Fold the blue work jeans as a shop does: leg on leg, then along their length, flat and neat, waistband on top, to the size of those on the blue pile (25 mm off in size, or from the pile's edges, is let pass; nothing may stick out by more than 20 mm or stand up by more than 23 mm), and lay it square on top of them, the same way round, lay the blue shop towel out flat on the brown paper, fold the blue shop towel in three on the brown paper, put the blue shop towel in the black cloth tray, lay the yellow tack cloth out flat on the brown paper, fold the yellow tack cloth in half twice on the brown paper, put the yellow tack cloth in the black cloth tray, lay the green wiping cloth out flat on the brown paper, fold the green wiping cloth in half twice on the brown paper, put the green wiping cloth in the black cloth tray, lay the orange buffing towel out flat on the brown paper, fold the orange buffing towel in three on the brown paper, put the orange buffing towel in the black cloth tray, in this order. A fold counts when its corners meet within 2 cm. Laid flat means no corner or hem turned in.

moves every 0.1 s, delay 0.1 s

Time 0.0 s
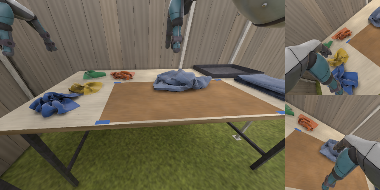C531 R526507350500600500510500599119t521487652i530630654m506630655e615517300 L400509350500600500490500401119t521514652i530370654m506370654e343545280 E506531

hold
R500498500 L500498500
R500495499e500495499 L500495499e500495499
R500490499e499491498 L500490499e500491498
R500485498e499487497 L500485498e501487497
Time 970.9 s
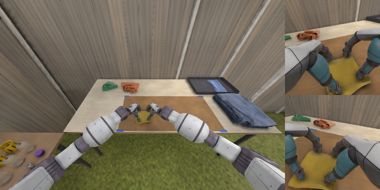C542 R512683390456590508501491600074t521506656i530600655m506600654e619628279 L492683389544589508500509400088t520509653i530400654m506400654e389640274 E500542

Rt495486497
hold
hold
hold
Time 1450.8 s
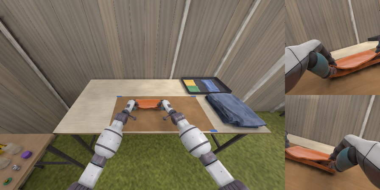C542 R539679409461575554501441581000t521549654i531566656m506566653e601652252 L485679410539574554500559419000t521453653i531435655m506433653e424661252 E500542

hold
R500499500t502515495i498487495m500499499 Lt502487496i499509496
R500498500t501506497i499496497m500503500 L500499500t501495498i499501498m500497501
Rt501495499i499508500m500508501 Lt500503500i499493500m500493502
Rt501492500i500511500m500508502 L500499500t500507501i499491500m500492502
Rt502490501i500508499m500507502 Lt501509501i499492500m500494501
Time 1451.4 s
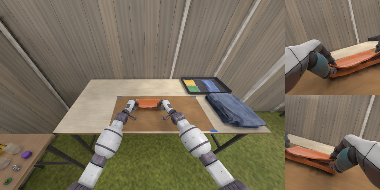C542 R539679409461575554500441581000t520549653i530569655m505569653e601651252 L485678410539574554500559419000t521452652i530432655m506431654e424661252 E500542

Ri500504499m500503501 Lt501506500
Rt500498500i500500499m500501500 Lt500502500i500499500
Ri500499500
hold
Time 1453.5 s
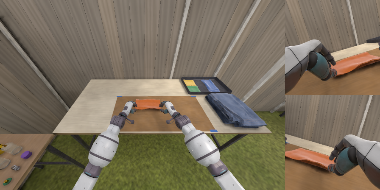C542 R543672397461575554501441581014t521541653i530575655m505575655e606651241 L481672398539574554500559419014t521460653i530425655m506425655e420662241 E500542

R502493496 L498493495
R502493495 L498493495
R502492495 L498493495
R502493495 L498493496
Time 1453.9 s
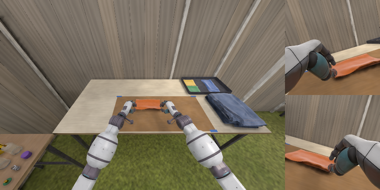C542 R543669395461575554501441581014t521541653i530575655m505575655e607651239 L480668395539574554500559419014t521460653i530425655m506425655e419662240 E500542

hold
hold
hold
L500500500
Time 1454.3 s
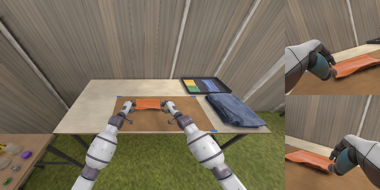C542 R544667394461575554501442581014t521541653i530575655m505575655e608650238 L480667395539574554500559419014t521460653i530425655m506425655e418662239 E500542

R500499500
hold
hold
hold
hold
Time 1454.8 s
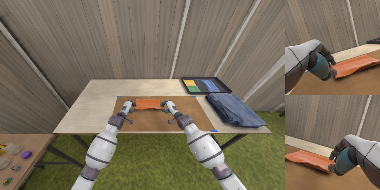C542 R544667394461575554500441581014t521541653i530575655m505575655e608650238 L480667394539574554500559419014t521460653i530425655m506425655e418662239 E500542

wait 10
R495501508494499498500 L503501508494502503500
R490502517488497495500 L505501516487503505500
R488501522485497494500 L505500522485504506500
R488504520484497494500 L505504520485505506500
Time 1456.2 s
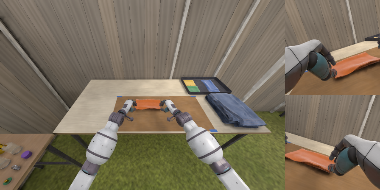C542 R542667398463580547497448586014t521541653i530575655m505575655e610648246 L481667398537580547497551414014t521460653i530425655m506425655e416661247 E500542

R489502519485496494500 L505503519485505506500
R489500519485496494500 L505500517485505506500
R489501519485497494500 L505500518485504506500
R488502520485497494500 L505502519485504506500
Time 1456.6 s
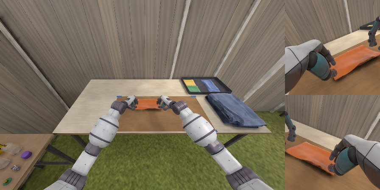C542 R537669405468591525489470595014t521541653i530575655m505575655e611641266 L484669405532592525486530406014t521460653i530425655m506425655e413654267 E500542

R487502520485497494500 L506502520485505506500
R487501520485496495500 L506502520485505506500
R488502519485496495500 L506502519485504506500
R490505518487497495500 L505505517487503505500
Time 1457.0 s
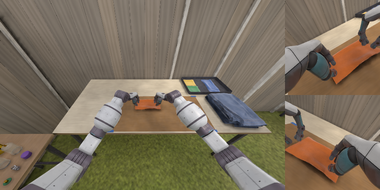C542 R532671412476597502482494598014t521541653i530575655m505575655e604635285 L486671412524597501478507403014t521460653i530425655m506425655e416645286 E500542

R493515511492499496500 L503515510492502503500
R497524503 L500524503
R500519498 L499517499
L500503499
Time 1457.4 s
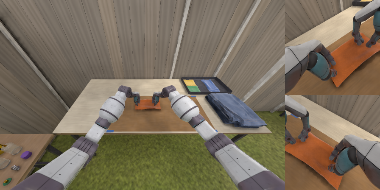C542 R529678416481597488480508598014t521541653i530575655m505575655e597631295 L487678416519597487475492404014t521460653i530425655m506425655e421640296 E500542

hold
hold
hold
hold
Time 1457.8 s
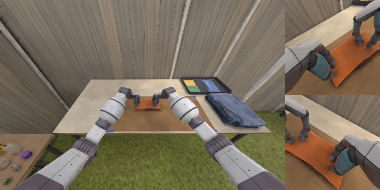C542 R529679417481598489480507598014t521541653i530575655m505575655e597632295 L487679416519597488475493403014t521460653i530425655m506425655e421640296 E500542

L500498501
R500500500
hold
hold
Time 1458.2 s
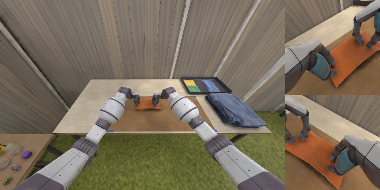C542 R529679417481598489480507598014t521541653i530575655m505575655e597632295 L487678417519597488475493403014t521460653i530425655m506425655e421640296 E500542

R500502501 L500502500
R500504500 L500505500
R500504500 L500506500
R500504500 L500505500
L500503500
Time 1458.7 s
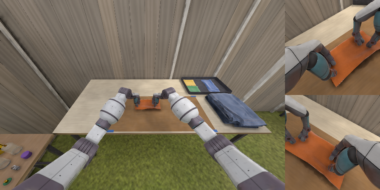C542 R529680417481598489480507598014t521541653i530575655m505575655e596632295 L487680417519597488475493403014t521460653i530425655m506425654e421640295 E500542

hold
hold
R499501494 L500500501500502500500
R498501488m501500500e508501493 L500500503500503500500
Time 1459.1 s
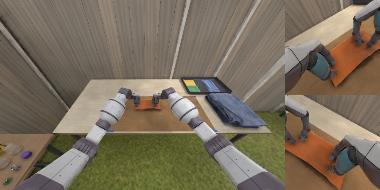C542 R529681417481598489480507598014t521541653i530575655m506575654e596632295 L487681417519597488475493403014t521460653i530425655m506425654e421641295 E500542

R498501486 L501500504500503500500
R499500487 L501500504500503500500
R499501487 L500501503500503500500
R498501487 L500500503500503500500m499499501
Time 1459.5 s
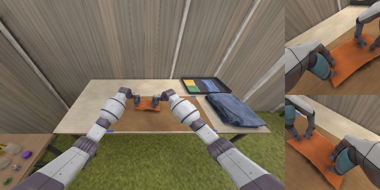C542 R528681412481598489480507598014t521541653i530575655m506575654e599633292 L487681418518598487470493405014t521460653i530425655m506426654e422639297 E500542

R498501486m499500500 L500500504500503500500
R498500486 L501500504500503500500m499498501
R497501487 L502500503500502500500m500498501
R496501488 L503500503500502500500
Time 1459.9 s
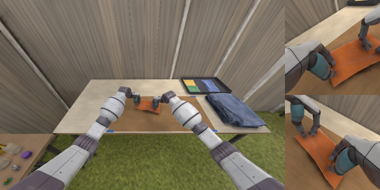C542 R527681406481598490480507598014t521541653i530575655m506575654e602635287 L487681420517598486466493406014t521460653i530425655m505426654e422638299 E500542

R495500488 L503501502500503500500m500498501
R496501488 L502500502500503500500m500497501
R496501487 L502501501500503500500
R496501487499501500500 L503500502500503500500
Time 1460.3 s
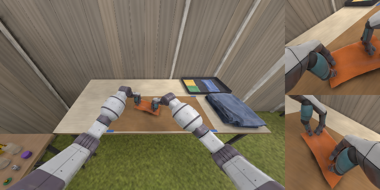C542 R525681400481598489480507598014t521541653i530575655m505575654e603637284 L488681420517598486462493408014t521460653i530425655m505426654e422637301 E500542

R495501488m500501501 L503500502500503500500
R495501489 L503500502
R497500493 L502501501500501500500m501498501
Rm501500500
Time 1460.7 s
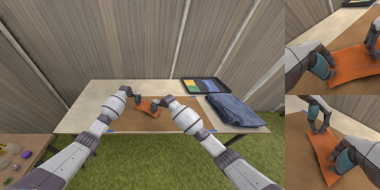C542 R524681395481598489481507598014t521541653i530575655m505575655e604638281 L489681421516598485459493409014t521460653i530425655m506425655e423635302 E500542

hold
hold
hold
R499501499 Lm499499500
R497501495 L502500500500501499500
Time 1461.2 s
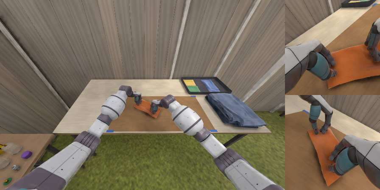C542 R523681394481598489481507598014t521541653i530575655m506575654e604638280 L489681421516598485458493409014t521460653i530425655m506424655e423635302 E500542

R495501490500501500500 L504501500500503499500
R494501488m499500500 L505501500500503500500
R494501488 L505500500500503500500
R493501489 L505500500499503500500m500499501
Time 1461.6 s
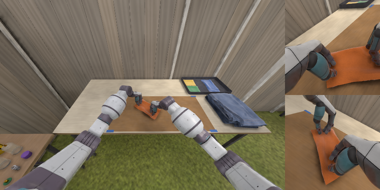C542 R521681390481598489482507598014t521541653i530575655m506575654e604639278 L491681421516598485455493411014t521460653i530425655m506425654e424635303 E500542

R493501489500501501500 L505501500499502500500
R493501489 L505501500500502500500
R494501488 L504501500500503500500
R493500489 L504500499500503500500
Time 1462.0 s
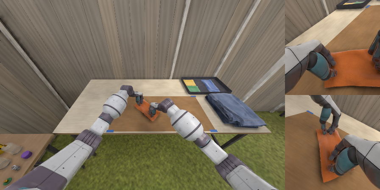C542 R518681385480597490483507598014t521541653i530575655m505575654e604641275 L493681421515598484452493413014t521460653i530425655m506425654e425634304 E500542

R493501490 L505500498500503500500
R492501490 L507501498500503500500
R492501489 L507501498500503500500
R492501489m501500501 L507501498500503500500
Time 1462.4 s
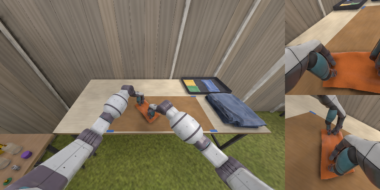C542 R515681381480597490483507598014t521541653i530575655m505575654e604643272 L496681420514598483448493415014t521460653i530425655m506425655e426634305 E500542

R492501490 L506501497500502500500
R491500490 L507501497500502500500
R491501490 L507501497500503500500
R492501490 L507500497500503499500
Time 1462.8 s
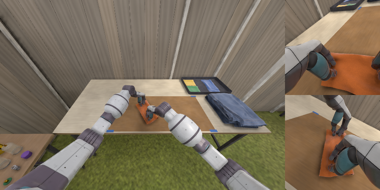C542 R511681376480597490483507598014t521541653i530575655m506575655e603644270 L498681419513598483445493417014t521460653i530425655m506425655e427634305 E500542

R492501490 L508501495499502499500
R491501491m500501500 L509501494499502500500
R490501491 L509500494500502500500
R490501491m499501499 L508500494500502500500
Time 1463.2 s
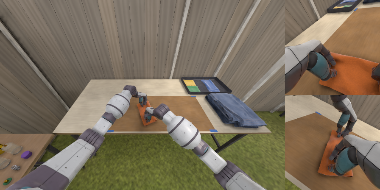C542 R508681372480597490483507598014t521541653i530575655m506575655e601646268 L502681417513598482442493419014t521460653i530425655m506425655e428634305 E500542

R491500491 L508501494500502500500m501499501
R490500491 L508501494500502500500m501499500
R491501491 L508501494
R495501495m500500501 L505501497499501500500
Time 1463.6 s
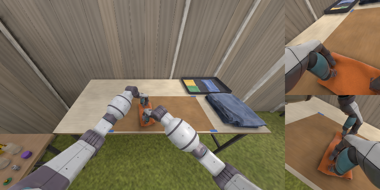C542 R503681368480597490483507598014t521541653i530575655m505576654e599647267 L505681414512598482439493421014t521460653i530425655m506425654e429635304 E500542

hold
hold
L500501500m499499501
R499501499m501500500 L500500499
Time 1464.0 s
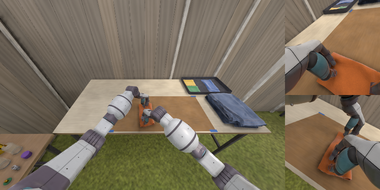C542 R503681367480597490483507598014t521541653i530575655m505575654e599648266 L506681413512598481439493421014t521460653i530425655m507425654e429635304 E500542

R499501495500501500500e502500499 L501500495
R499501491 L502500491500501500500
R499500489500501500500 L503501489
R499500489500502500500 L503500489500501500500e493503494
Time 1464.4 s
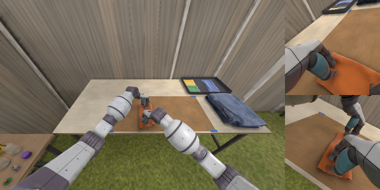C542 R502681364480598490484507598014t521541653i530575655m506575654e600648265 L507680410512598482438493422014t521460653i530425655m506425655e429636303 E500542

R499500489 L503501488500501500500
R499500489499502500500 L503500489e490500496
R500501490 L503500489499501499500
R499500490500501500500m499500501 L502500489499502499500
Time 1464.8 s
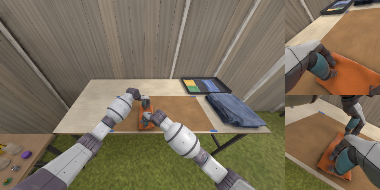C542 R502681360480597490487507599014t521541653i530575655m506575654e600649262 L508680406512598482438493422014t521460653i530425655m506424655e425637301 E500542

R499501489500501500500 L503502488
R499501489500502500500 L503501488500501500500
R500501489m500499500 L502500488
R500501488499501500500 L502501488500501500500
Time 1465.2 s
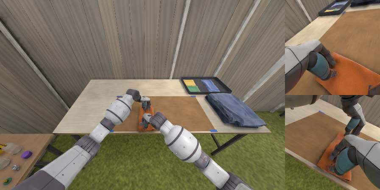C542 R502681356479597491489507599014t521541653i530575655m505576655e600650258 L509681400512598482436493424014t521460653i530425655m506424655e423639298 E500542

R500501488499502500500 L502501489
R499501489m500499499 L502501489499501500500
R499501489500501500500 L502501488499502500500m500500499
R500501489500501500500 L502501488
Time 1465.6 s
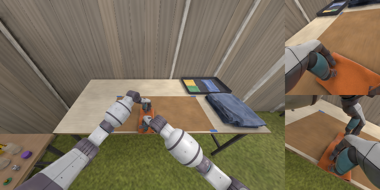C542 R502681351479597491491507599014t521541653i530575655m506575655e600651254 L510681395512598481435493424014t521460653i530425655m506424655e422641295 E500542

R500501489500502500500 L502501488m500501500
R499500490 L502500490500501500500
R499500493m501500500 L502500494
L501501498
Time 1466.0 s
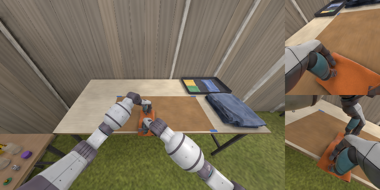C542 R501681346479597492493507600014t521541653i530575655m505574654e601652251 L511680391511598481434493426014t521460653i530425655m506425654e420643292 E500542

hold
Rm500501500
L500500500m501499500
hold
R500501500
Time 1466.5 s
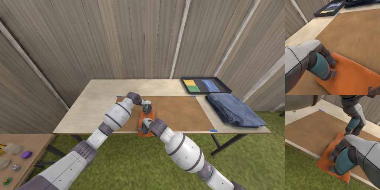C542 R501681346479597492493507600014t521541653i530575655m506575654e601652250 L511681391511598481433493426014t521460653i530425655m506425654e420643292 E500542

R500502499m499501501
hold
Lm499499501
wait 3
Le511506495
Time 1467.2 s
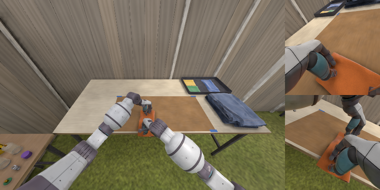C542 R501681345479597492493507600014t521541653i530575655m505575654e601652250 L511681391511598481433493426014t521460653i530425655m506425655e420643292 E500542

Rm500501501 Le519511491
R501500500 L500500500m500498500e518510491
R502489500m501501501 L499489499501499500500e503502498
R503476499502500500500 L495476497502499500500
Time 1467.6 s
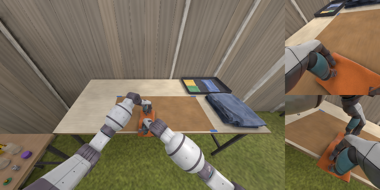C542 R501681345479597492493507600014t521541653i530575655m506575655e601652250 L511680390512597481433493426014t521460653i530425655m506425655e426646289 E500542

R509477497506500501500 L486476490505496497500m500501500
R516488494510500502500m500499499e524493478 L478485481509493494500
R519494491513500503500 L473491476511492493500
R520494491514500504500 L472489476512491492500
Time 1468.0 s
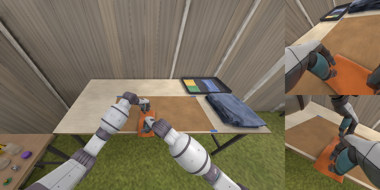C542 R506673344478597500493498600015t521541653i530575655m506576655e607650246 L505672386517598490438502421014t521460653i530425655m506424655e419649281 E500542

R519496492514500504500 L475493474512491492500
R516499492514500503500 L478498472512491493500
R513501490514500503500e515492460 L484501467512491493500
R510503488515500504500 L489503462512492492500
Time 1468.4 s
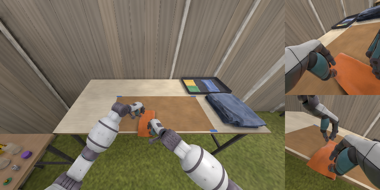C542 R513671342473594520494478597014t521541653i530575655m506575654e617646230 L495668377528595511451524416014t521460653i530425655m506425654e408656257 E500542

R508505487515500504500 L491504459512492492500
R508505488514500503500 L491504459512491493500
R508505488514500503500 L492504459513491493500
R508505488514500503500e484501449 L493505460513491492500
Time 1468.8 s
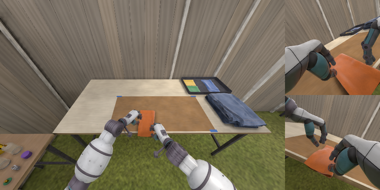C542 R517671338468587539495457590014t521541653i530575655m506575654e619644212 L491668361536588531465544417014t521460653i530425655m506425654e407660226 E500542

R505507487514500503500 L496509461512491493500
R502510487514501504500 L501513462512491493500
R500513486514501504500 L504516462512491493500
R500514485513500503500e430508441 L506519462511491493500
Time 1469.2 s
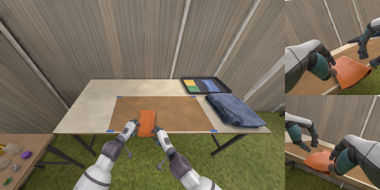C542 R519673333464575556497440580014t521541653i530575655m506575654e607645189 L489671345540576551482561423014t521460653i530425655m506425654e415658194 E500542

R499513487512500502500 L507518464511492494500
R499513489511500502500 L507516468510493494500
R499511491509500502500 L505513474508494495500
R500507495 L502508486
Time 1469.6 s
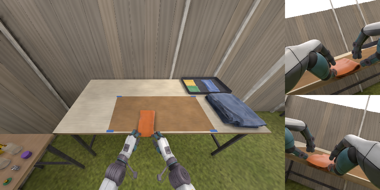C542 R519678328462562568499426567014t521541653i530575655m506575654e575648167 L491677330540563567497574433014t521460653i530425655m506425654e426651172 E500542

hold
R501501501
R500501500
hold
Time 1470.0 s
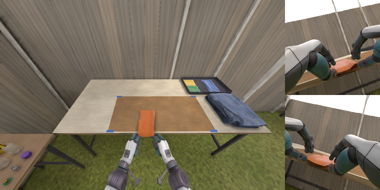C542 R519679327461559571500423564014t521541653i530575655m506575654e565648164 L492678326539559571500577436014t521460653i530425655m506425654e429650167 E500542

hold
R499499499 L499500498
hold
L500501499
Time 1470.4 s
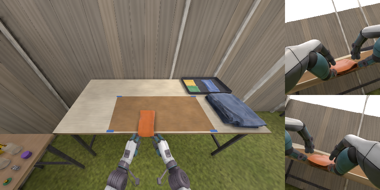C542 R519679326461559570500424564014t521541653i530575655m506575654e566648164 L492678326539559570500576436014t521460653i530425655m506425654e429649167 E500542

hold
hold
Lt500496500i500496500m500496500
Lt500493500i500494500m501493499
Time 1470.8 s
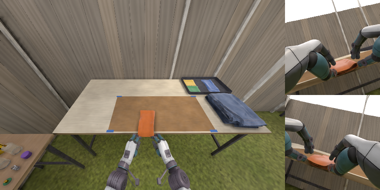C542 R519679326461559570500424565014t521541653i530575655m506575654e566648164 L492679326539559570500576436014t521460653i530425655m506425654e429649167 E500542

Li499488502m501492501
Li499486502m501487504
Li500486502m500487504
Li501486501m500486503
